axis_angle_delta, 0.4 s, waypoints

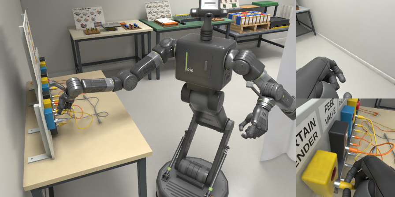R 629 -516 164, 47 -20 -86, -60 -79 -15, 1, tips 14 35 105, 18 58 108, 6 45 62, -10 43 56, -22 42 51. L 364 356 235, 29 -48 -82, -86 -50 -1, 11, tips 17 -28 107, 17 -66 108, 7 -43 74, -10 -41 66, -21 -40 59. Base. Camera 1275 562 880, -70 -52 -48, -59 81 -2

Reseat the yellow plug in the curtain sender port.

right position: 0.1 -0.2 -0.2; rotation: 0.09 -0.05 0.99 0.4; gripper: 0.0; thumb: 0.5 1.6 -0.8; index: 0.4 -1.7 -1.0; middle: 0.0 0.0 0.0; ring: 0.0 0.0 0.0; little: 0.1 0.0 0.0
left position: 0.1 0.0 0.0; rotation: -0.12 0.51 0.85 0.9; gripper: 1.2; thumb: 0.1 0.1 0.0; index: 0.0 0.0 0.0; middle: 0.0 0.0 0.0; ring: 0.0 0.1 0.1; little: 0.0 0.0 -0.1
base: 0.0 0.0 0.0
